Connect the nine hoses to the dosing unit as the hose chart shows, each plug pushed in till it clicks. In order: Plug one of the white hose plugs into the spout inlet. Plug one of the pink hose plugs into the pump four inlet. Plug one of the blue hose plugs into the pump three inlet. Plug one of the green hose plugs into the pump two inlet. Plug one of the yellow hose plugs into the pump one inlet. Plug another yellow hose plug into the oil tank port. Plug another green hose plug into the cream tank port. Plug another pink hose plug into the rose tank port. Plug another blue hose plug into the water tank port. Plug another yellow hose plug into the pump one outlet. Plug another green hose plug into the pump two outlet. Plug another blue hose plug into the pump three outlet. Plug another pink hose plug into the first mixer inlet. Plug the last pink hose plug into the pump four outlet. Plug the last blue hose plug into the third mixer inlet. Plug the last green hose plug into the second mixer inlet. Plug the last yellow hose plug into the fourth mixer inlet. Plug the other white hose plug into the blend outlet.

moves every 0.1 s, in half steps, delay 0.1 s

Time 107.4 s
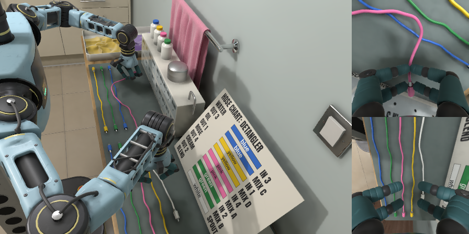C544 R501674365499600499594501534024t519480609i519520609m481520609r481480609e464616297 L465690504503600501429501571000t519506610i519492610m481488609r481513609e392632528

R479488516 L515500474501534498500
R481490516 L515502478501532498500e520500496
R483492512 L514502480501528498500
R484494510 L512504484501526498500
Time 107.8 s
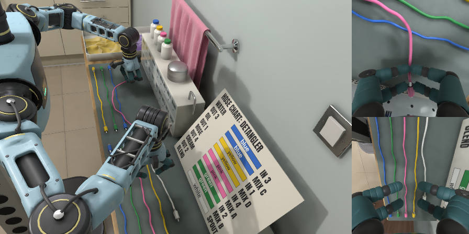C544 R498672368499600499594501534024t519480609i519520609m481520609r481480609e464616298 L468691500504600502446500584000t519506610i519492610m481488609r481513609e396633527

R486494511 L514504485500524500500
R487494509 L515506487500522500500
R489496510 L519506489500520500500
R489496508 L518506491501516498500
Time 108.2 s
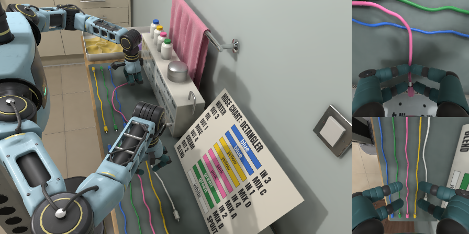C544 R495671370499600499594501534024t519480609i519520609m481520609r481480609e465616298 L471691497504600501459500591000t519506610i519492610m481488609r481513609e399634526

R489496508 L517504493501514498500
R490496506 L514504493501514498500
R492498507 L513504495499514497500
R493498505 L512504497498512499500
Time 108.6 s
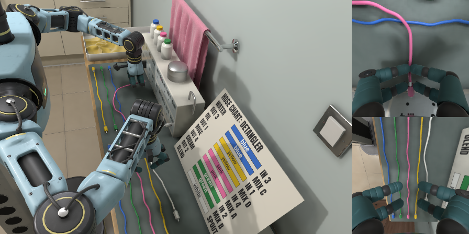C544 R494671371499600499594501534024t519480609i519520609m481520609r481480609e466616299 L474693496505600501468500595000t519506610i519492610m481488609r481513609e402635524

R494498504 L511504496500510500500
R495498502 L506502496
hold
hold
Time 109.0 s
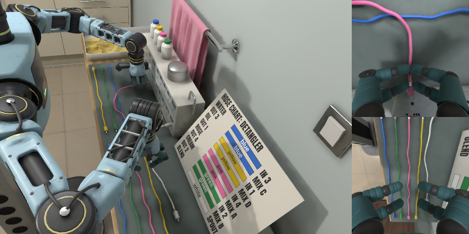C544 R493671372499600499594501534024t519480609i519520609m481520609r481480609e466616299 L477694495505600501474500597000t519506610i519492610m481488609r481513609e404635524

hold
L502498501t500494495i500508494m500506496r500494496
L505498503
L510498503
L512498503
